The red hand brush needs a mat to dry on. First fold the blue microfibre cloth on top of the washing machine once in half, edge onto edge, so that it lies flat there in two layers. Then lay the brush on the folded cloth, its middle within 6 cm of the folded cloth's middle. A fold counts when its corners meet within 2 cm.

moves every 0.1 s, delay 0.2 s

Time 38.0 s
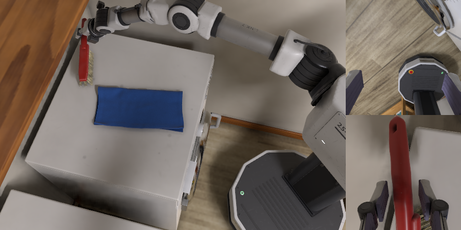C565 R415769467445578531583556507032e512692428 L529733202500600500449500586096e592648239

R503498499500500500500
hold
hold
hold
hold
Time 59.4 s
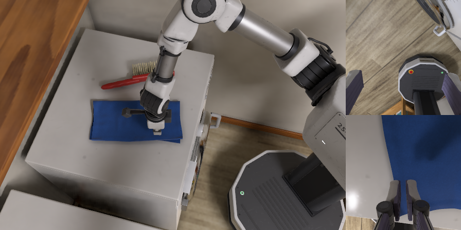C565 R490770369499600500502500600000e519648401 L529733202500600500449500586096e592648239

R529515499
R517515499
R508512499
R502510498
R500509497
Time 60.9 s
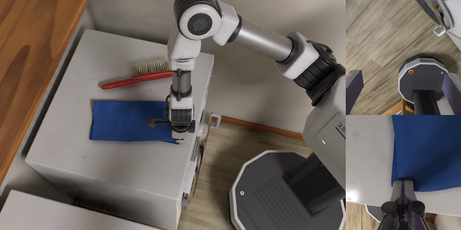C565 R506779365500600500504500600000e516651392 L529733201500600500449500586096e592648239

R497470506
hold
hold
hold
hold
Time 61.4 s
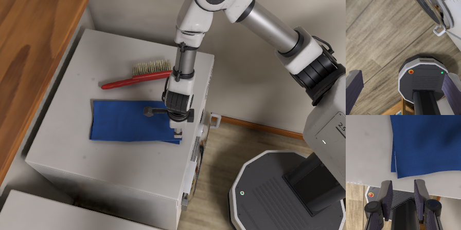C565 R505765367500600500504500600028e523642403 L530733202500600500449500586096e592648239

hold
hold
R501499502
hold
hold
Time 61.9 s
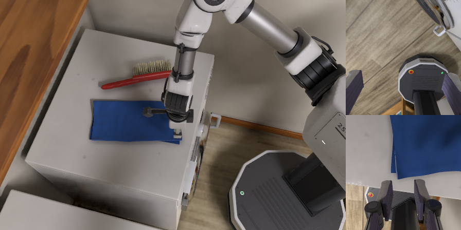C565 R505765367500600500504500600028e523642403 L529733202500600500449500586096e592648239

hold
hold
R502513503
R502527506
R502532507
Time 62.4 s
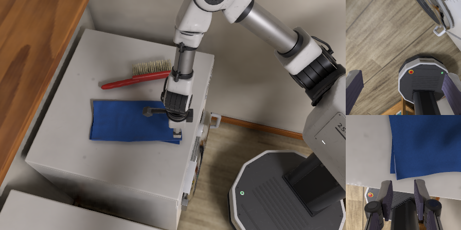C565 R504765367500600500504500600028e523643403 L529733202500600500449500586096e592648239

R502528506
R503520503
R503514502500500500493
R502507502
R502502503500500501490
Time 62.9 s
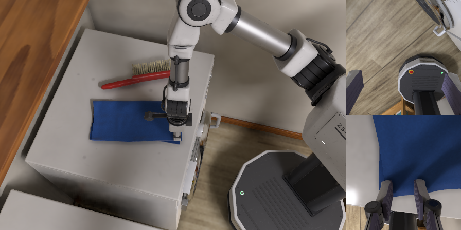C565 R504778370501600500504500600028e516652401 L529733202500600500449500586096e592648239

R502501504500500501490
R502501505500500500491
R502501505
R502501505500501500496
hold
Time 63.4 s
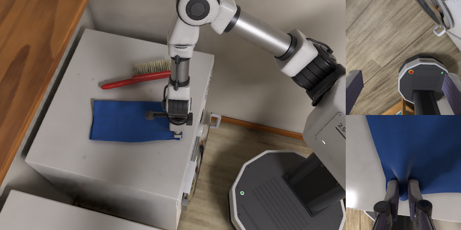C565 R505780372500600500504500600012e516654403 L529733201500600500449500586096e592648239

hold
hold
R501500501501500500495
hold
R501501501500500500495
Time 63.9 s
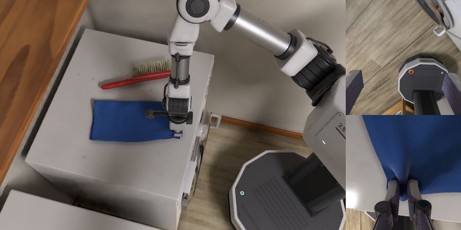C565 R505780372500600500505500600009e516655405 L529733201500600500449500586096e592648239

R502501501500500500495
R502495501
R502484501
R502481500
hold
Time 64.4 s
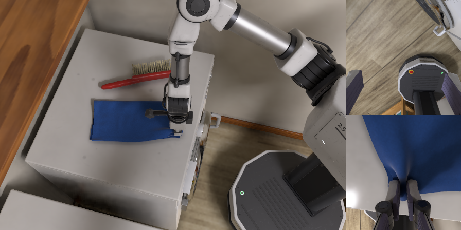C565 R505780373500600500505500600009e516654406 L529733202500600500449500586096e592648239

R502496500
hold
hold
hold
R502499500
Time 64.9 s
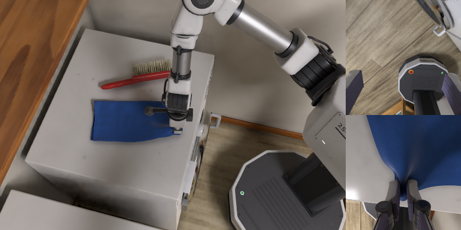C565 R505775373500600500504500600009e519651408 L529733201500600500449500586096e592648239

R502499499
hold
hold
hold
hold
R501500498
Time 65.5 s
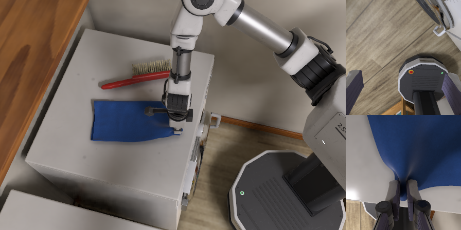C565 R505775372500600500504500600009e518651408 L529733202500600500449500586096e592648239

R501501495500500500515
R501500494500500500507
R502499495500500500519
R502497496
R502494495500500500520
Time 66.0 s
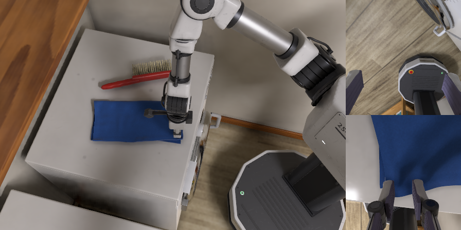C565 R504775371500600501504499600023e518651404 L529733202500600500449500586096e592648239

R501486494
R501479494500500500504
R502475494
R502476494
R502485496
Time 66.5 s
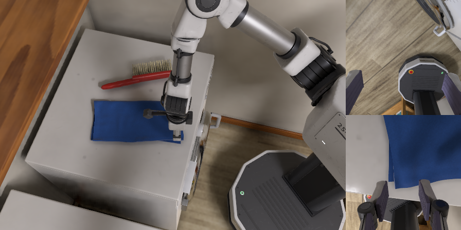C565 R504769368500600501505499600040e520646402 L529733202500600500449500586096e592648239

hold
R501499500
hold
hold
R489499517500497501503
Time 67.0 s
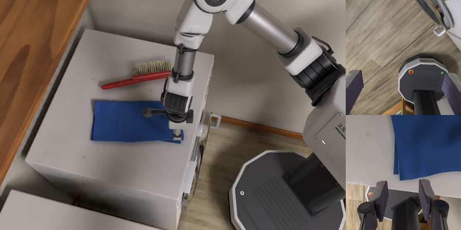C565 R504764366501600501505499600040e523642401 L529733201500600500449500586096e592648239

R475498533500495501505
R467499542500494500500
R466499543500494500503
R467498541501495500500
R467497540501495501500
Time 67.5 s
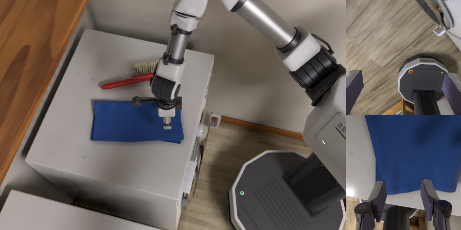C565 R496764377500600500499500600045e524649419 L529733201500600500449500586096e592648239

R467497540501494501500
R467498541501494501505
R467498542502494501500
R467499541502494501500
R467502541502494501500
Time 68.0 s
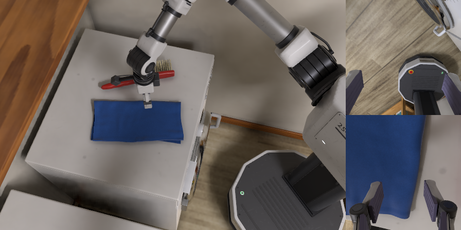C565 R477763399501600499488501599053e527662438 L529733201500600500449500586096e592648239

R468505539501494501500
R471509536501494501500
R475510531501495501503
R485507520
R494502508501498501500
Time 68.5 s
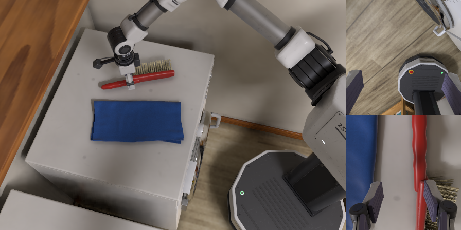C565 R460767418501600499478501598053e524668438 L529733202500600500449500586096e592648239

R500498501501499501500
hold
hold
hold
hold
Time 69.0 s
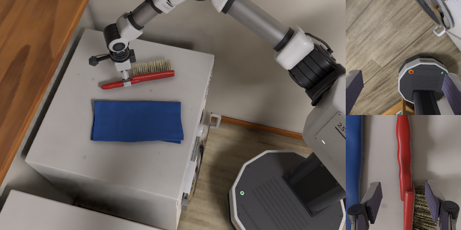C565 R457768422500600500476500597056e522670436 L529733202500600500449500586096e592648239

R503511501500500500493
R503521501500499500491
R503524501
R502520501
R502517501
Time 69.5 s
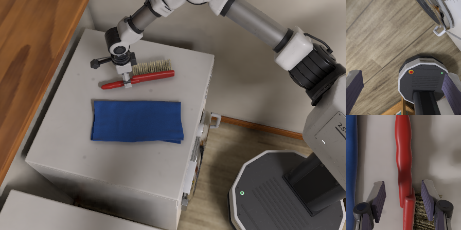C565 R457774422501600500475500597047e520672434 L529733202500600500449500586096e592648239

R503514500
R502508500
R502502500500500501497
hold
R502498500500500500460
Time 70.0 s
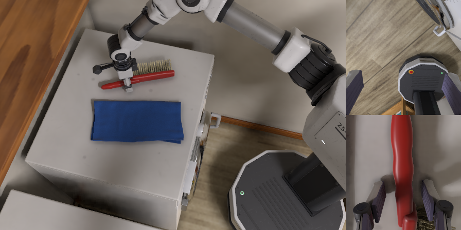C565 R457781422500600500475500597047e517675431 L529733202500600500449500586096e592648239

R502498499500500500460
R502498499500500500467
hold
hold
hold
hold
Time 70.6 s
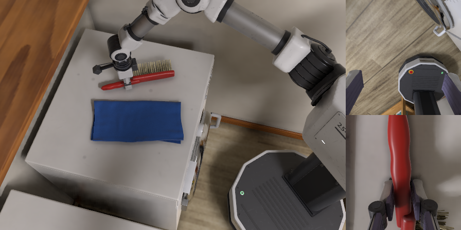C565 R457781422500600500475500597021e517675431 L529733202500600500449500586096e592648239

hold
hold
R502497500
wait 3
R503492499
R503485499
R503478497
R503473496
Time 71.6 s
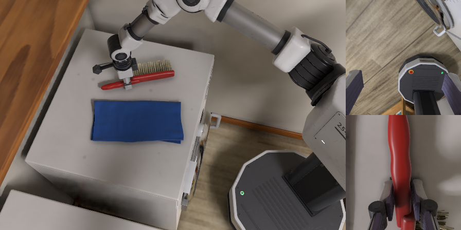C565 R457781422500600500475500597021e518675432 L529733202500600500449500586096e592648239

R502471494
R502473494
R502482496
hold
hold
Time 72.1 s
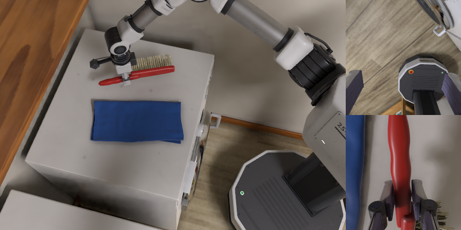C565 R457769420499600500475500597021e522670435 L529733202500600500449500586096e592648239

hold
hold
R503497482501503499500
R503497464501506499500
R503497454501507499500
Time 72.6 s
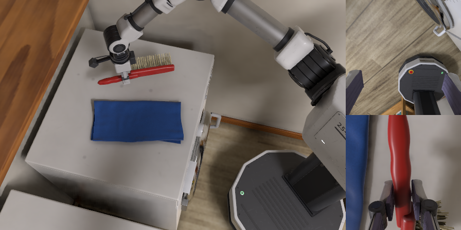C565 R457768420500600500475500597021e522669435 L529733202500600500449500586096e592648239

R503497453500507500500
R504497455499507500500
R504497456499507500500
R504498456499507499500
R503499456499507499500
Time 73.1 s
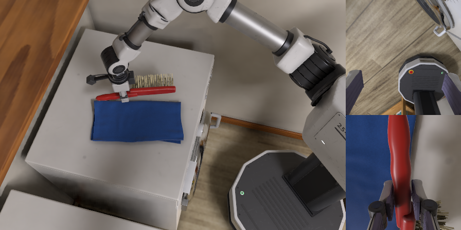C565 R458767399500600501487499599021e516662419 L529733201500600500449500586096e592648239

R503505460500507499500
R503512467500505500500
R503520480499503500500
R502523493
R502520500
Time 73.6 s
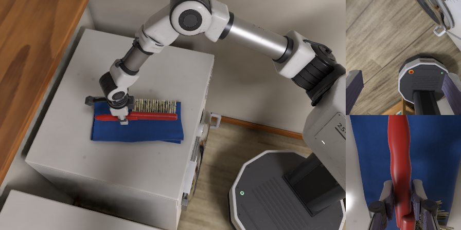C565 R458769380501600501498499600021e512660399 L529733201500600500449500586096e592648239

R502515501
hold
hold
R502499500
R502499500
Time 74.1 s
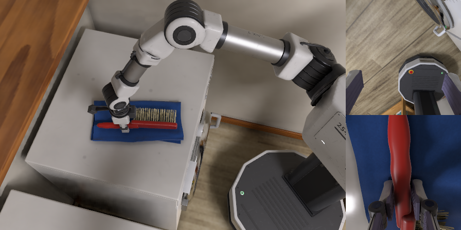C565 R458779377501600500500500600021e509666395 L529733202500600500449500586096e592648239

hold
R502499500500500501514
R502499500500500501513
hold
hold
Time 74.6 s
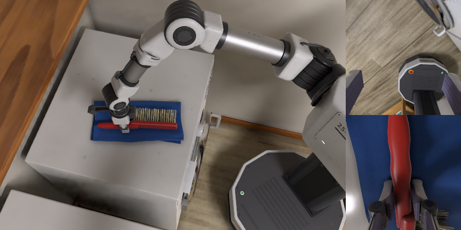C565 R459779377501600500499500600021e509666395 L529733202500600500449500586096e592648239

R501499500500500500514
hold
R502498499
hold
R502490500500500500503
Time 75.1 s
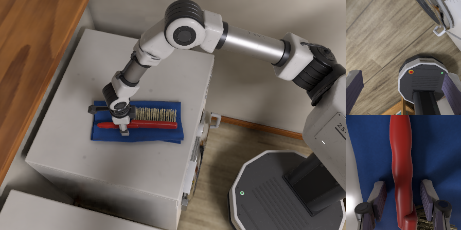C565 R458779377500600500499500600048e509666395 L529733202500600500449500586096e592648239

R502478500
R502468501500500500504
R504464502
R510462507501500500508
R520460514
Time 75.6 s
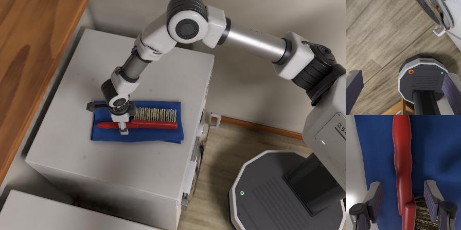C565 R459772377500600500499500600055e511661397 L529733202500600500449500586096e592648239

R527459521500500500509
R532461525
R535461527500500499510
R535462526
R527471520
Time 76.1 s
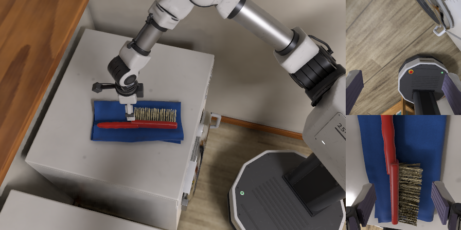C565 R466755383499600500499500600071e523650417 L529733201500600500449500586096e592648239

R515485510
hold
hold
hold
hold
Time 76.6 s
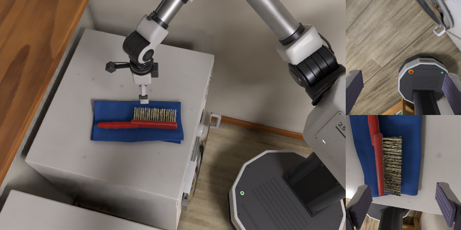C565 R478742393500600499499501600080e533650436 L529733202500600500449500586096e592648239

hold
R503498502
R503499502
hold
hold
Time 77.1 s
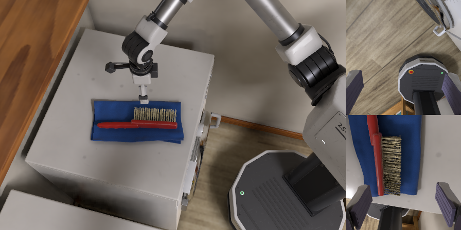C565 R478742393500600500499500600080e533650436 L529733202500600500449500586096e592648239

R502498500
hold
hold
hold
hold
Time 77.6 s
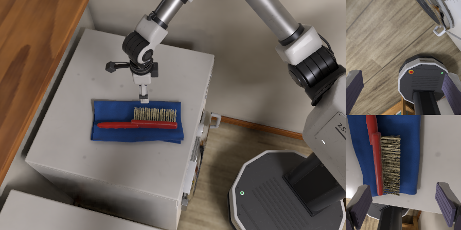C565 R478742393500600500499500600080e534651437 L529733202500600500449500586096e592648239

hold
hold
hold
hold
hold
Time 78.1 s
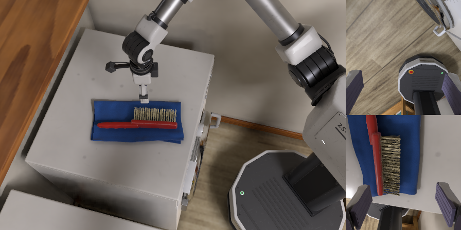C565 R478742393500600500499500600080e534651436 L529733202500600500449500586096e592648239

hold
hold
hold
hold
hold
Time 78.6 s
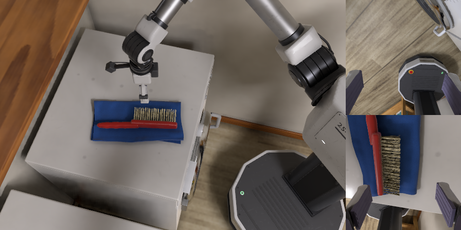C565 R478742393500600500499500600080e534651436 L529733202500600500449500586096e592648239

done
